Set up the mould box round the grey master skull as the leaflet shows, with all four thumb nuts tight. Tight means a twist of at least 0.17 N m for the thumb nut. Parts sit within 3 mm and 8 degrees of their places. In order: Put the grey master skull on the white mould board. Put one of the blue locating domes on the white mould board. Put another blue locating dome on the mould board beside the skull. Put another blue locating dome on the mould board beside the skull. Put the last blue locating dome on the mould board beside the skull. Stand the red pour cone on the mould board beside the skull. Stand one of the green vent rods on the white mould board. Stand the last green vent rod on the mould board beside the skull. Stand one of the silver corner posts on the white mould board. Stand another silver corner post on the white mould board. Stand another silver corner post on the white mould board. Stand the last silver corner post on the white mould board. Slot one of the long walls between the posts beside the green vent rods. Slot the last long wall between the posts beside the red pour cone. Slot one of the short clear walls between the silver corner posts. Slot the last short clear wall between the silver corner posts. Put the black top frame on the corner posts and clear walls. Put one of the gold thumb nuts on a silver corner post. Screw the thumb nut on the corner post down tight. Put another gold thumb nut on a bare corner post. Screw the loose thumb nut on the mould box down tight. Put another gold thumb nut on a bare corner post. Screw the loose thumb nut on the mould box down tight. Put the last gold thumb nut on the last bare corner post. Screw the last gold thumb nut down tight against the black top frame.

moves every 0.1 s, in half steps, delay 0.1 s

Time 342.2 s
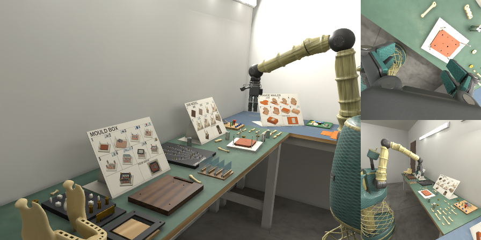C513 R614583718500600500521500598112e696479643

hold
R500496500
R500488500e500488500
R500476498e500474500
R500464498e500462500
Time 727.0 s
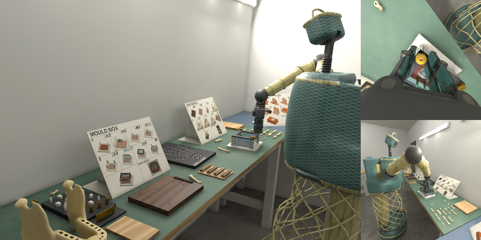C513 R638626766500600500493500400031e740510792

Re504506502
R500498500500504500500
R498498500502534500500
R498498500502572500500e496492498
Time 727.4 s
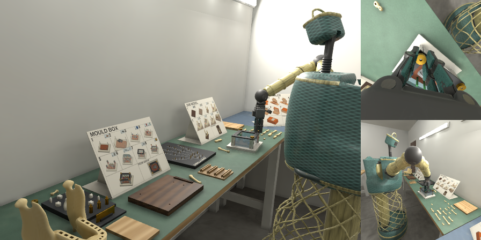C513 R638626766500600499492499400021e741511792

R498498500500596500500
R500498500500602500500e496490496
R498498500502604500500
R498498500502604500500e496488498
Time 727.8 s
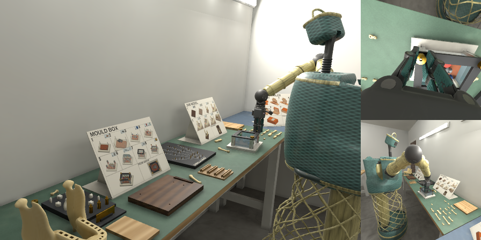C513 R638626766500600500434500425020e739509791

R498498500500602502500
R498498500500602502500e494486494
R498498500502604500500e492486496
R498498500502604500500
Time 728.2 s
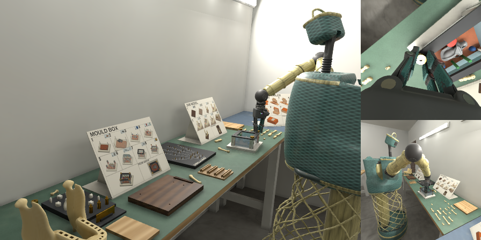C513 R638626766500600499400500504020e738506790

R498498500500602500500e492484494
R498498500500602500500
R498498500500602500500e492484494
R498498498500604500500e492486496
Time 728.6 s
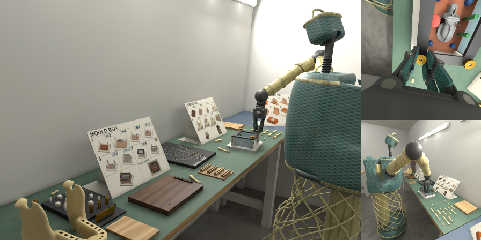C513 R638626766500600500425500566020e736503789

R498498498502604500500e490486496
R498498498502604500500
R498498500500602500500
R498498500500604500500e488478490
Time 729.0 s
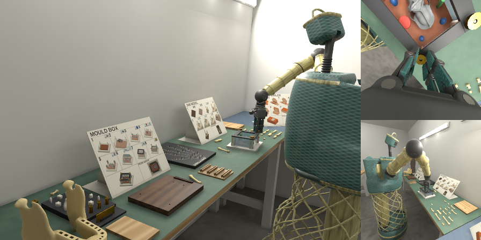C513 R638626766500600500494500600020e734499788

R498498498502604500500e488482492
R498498498502604500500
R498498498500604500500e482472488
R498498498500604500500e484476490
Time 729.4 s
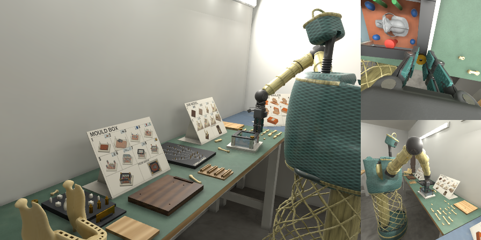C513 R638626766500600500573500568020e730493785

R498498498500602500500e482474488
R498498498500602500500e480472486
R498498498502604500500e478470484
R498500498502604500500
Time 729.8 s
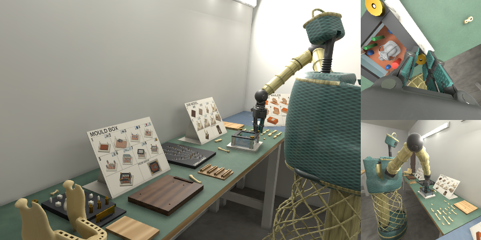C513 R638626766500600500600500497020e725487782

R498500498500604500500e472466480
R498500498500604502500e472468480
R498500498500606502500e466464476
R498500498500586500500e468468478
